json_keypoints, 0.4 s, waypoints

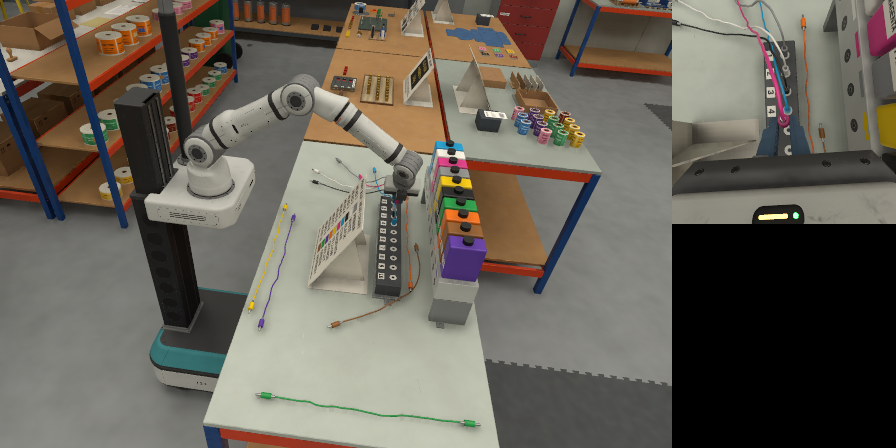R 716 7 190, -1 47 -88, 100 4 1, 13. Base. Camera 599 -1275 1066, -5 78 -62, 99 12 7
{"arm": {"points": [716.9, -49.2, 295.9, 698.9, 6.3, 189.7, 732.3, 7.7, 190.1]}, "base": [0.0, 0.0, 0.000]}

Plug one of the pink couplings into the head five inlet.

{"arm": {"points": [721.9, -81.8, 211.0, 711.2, -13.3, 112.5, 731.4, -13.2, 112.5]}, "base": [0.1, 0.0, 0.000]}
